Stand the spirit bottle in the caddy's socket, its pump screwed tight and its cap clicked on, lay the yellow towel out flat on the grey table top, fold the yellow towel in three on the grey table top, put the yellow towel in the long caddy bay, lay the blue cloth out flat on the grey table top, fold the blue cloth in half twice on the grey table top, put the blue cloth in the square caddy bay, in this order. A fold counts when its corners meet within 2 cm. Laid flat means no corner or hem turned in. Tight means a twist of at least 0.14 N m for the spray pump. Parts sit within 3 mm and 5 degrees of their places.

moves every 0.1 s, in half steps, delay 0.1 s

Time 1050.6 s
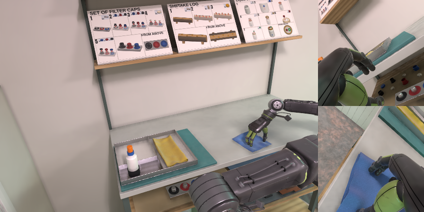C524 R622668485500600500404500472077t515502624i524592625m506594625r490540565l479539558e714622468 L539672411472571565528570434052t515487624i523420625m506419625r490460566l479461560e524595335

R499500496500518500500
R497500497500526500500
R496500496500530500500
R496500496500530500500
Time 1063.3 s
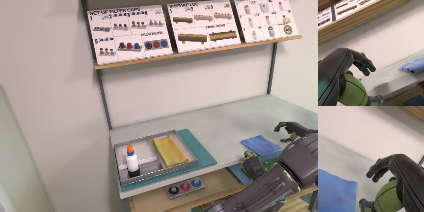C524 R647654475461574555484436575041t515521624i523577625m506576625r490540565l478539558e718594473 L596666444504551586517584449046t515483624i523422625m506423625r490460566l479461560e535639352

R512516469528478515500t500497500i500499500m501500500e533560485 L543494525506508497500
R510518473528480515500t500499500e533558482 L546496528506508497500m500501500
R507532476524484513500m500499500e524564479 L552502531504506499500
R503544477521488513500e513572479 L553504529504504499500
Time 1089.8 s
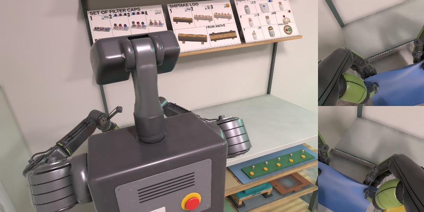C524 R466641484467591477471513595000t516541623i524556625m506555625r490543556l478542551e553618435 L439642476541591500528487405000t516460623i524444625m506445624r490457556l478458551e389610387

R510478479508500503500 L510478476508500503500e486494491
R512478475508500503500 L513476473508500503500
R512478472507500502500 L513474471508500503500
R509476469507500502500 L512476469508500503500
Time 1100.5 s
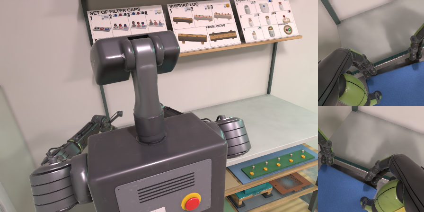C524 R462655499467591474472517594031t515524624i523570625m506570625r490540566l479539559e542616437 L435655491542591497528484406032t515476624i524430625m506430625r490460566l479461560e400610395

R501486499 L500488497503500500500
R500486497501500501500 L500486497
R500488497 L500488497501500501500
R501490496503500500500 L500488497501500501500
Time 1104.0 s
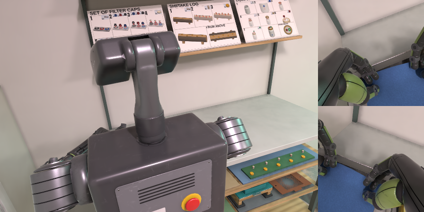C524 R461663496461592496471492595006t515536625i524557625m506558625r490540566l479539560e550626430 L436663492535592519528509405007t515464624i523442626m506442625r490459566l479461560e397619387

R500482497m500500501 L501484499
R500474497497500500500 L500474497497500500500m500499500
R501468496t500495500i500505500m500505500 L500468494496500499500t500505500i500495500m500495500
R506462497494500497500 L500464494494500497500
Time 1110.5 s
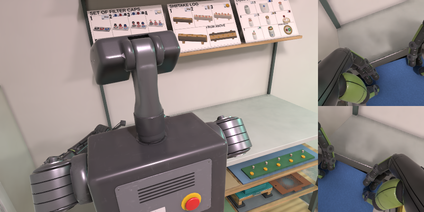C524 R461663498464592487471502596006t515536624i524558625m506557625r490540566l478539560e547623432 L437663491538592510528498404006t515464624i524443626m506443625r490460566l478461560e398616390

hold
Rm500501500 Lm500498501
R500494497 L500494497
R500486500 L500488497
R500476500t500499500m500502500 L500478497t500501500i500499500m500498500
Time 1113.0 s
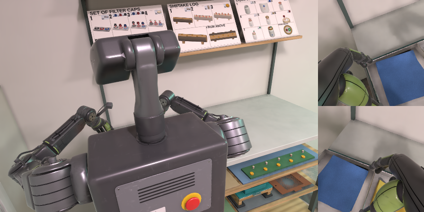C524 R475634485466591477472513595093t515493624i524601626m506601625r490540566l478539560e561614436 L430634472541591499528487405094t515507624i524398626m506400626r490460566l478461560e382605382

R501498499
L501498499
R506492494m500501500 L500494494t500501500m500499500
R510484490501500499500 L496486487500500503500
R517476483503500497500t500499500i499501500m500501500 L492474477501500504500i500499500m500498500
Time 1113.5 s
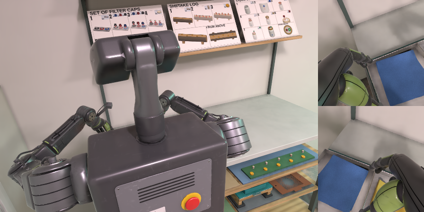C524 R476634485466591477472514595093t515493624i524601626m507601625r490540566l478539560e561614436 L430634472541591499528487405094t515508624i524399626m506399626r490460566l478461560e382605382

R524466476503500497500 L488466467503500503500
R530458474506498497500t500498500i500501500m500502500 L485460462503500506500t500502500i500499500m500498500
R533454471506498497500 L485456459503500506500
R536456471506500497500t500498500i500502500m500502500 L487454457503500506500t500502500i500498500m500498500
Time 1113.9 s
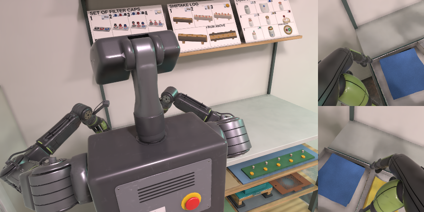C524 R480627481468593480472511595096t515491624i523602625m507602625r490540566l478539560e566612435 L427627466538593501529489405096t515509624i524398626m506397626r490460566l478461560e378603378

R534458472506500497500 L487454455503502506500
R533456474506500497500t500498500m500502500 L484454454503502506500i500498500
R534456475504498496500m500501500 L482454456503500506500
R534456475504498496500i500503499m500502500 L485458459503500506500t501502499i500498499m500498499e478474477
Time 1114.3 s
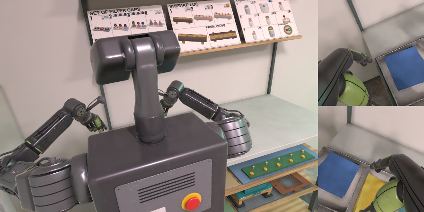C524 R488618476470594484472507596096t515489624i523603625m507604626r490540566l478539560e572608434 L424618457534594503529493404096t515510624i524397625m506396626r490460566l478461560e372599373

R533458474506500497500e525474498 L488460459503502506500m500499500
R529464478506500497500t501499500 L489466463501502504500i499499500m500499500
R523468483 L492472472501500504500t500501500
R514482489500498497500t500499500 L495484483
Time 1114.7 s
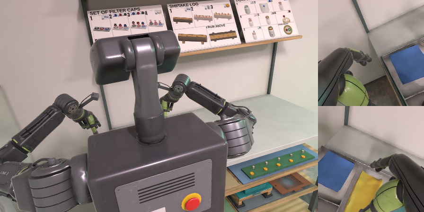C524 R495610471472595488472504596096t515489623i524605624m507606626r490540566l478539560e578603434 L421610448530595505528496404096t515512623i524395624m507394625r490460566l478461560e368593367

R506490494 L499490493
hold
hold
hold
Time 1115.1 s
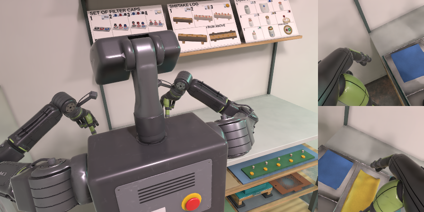C524 R497608470474596488471504596096t515488623i524606624m507606626r490540566l478539560e579602434 L420608446529596505529497404096t515512623i523395624m507394625r490460566l478461560e367592366

hold
hold
hold
hold
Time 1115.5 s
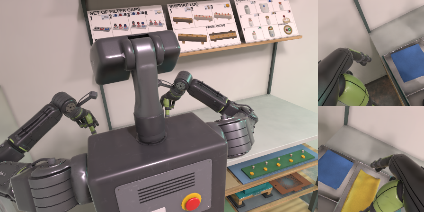C524 R497607470474596488471504596096t515488623i524606624m507606626r490540566l478539560e579602434 L420608446529596505529497404096t515512623i523395624m507394625r490460566l478461560e367592366

hold
hold
hold
hold
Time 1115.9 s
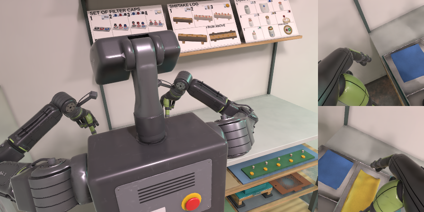C524 R497608470474596488471504596096t515488623i524606624m507606626r490540566l478539560e579602434 L420608446529596505529497404096t515512623i523395624m507394625r490460566l478461560e367592366

done
